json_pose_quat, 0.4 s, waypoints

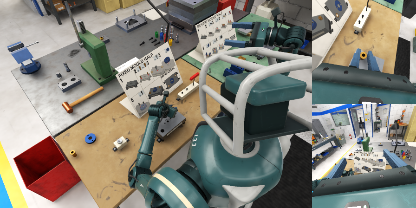R 302 -358 533, 93 34 -16, 36 -93 8, 110. L 430 -183 96, 15 -73 -66, -98 -20 0, 21. Base. Camera -10 322 948, 48 -41 -77, -68 -73 -3
{"right": {"position": [0.302, -0.358, 0.533], "rotation": [0.088, -0.743, -0.163, -0.643], "gripper": 0.110}, "left": {"position": [0.430, -0.183, 0.096], "rotation": [0.260, 0.705, -0.579, 0.318], "gripper": 0.021}, "base": [0.000, 0.000, 0.000]}

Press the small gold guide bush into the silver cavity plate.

{"left": {"position": [0.431, -0.183, 0.073], "rotation": [0.259, 0.704, -0.579, 0.319], "gripper": 0.011}}
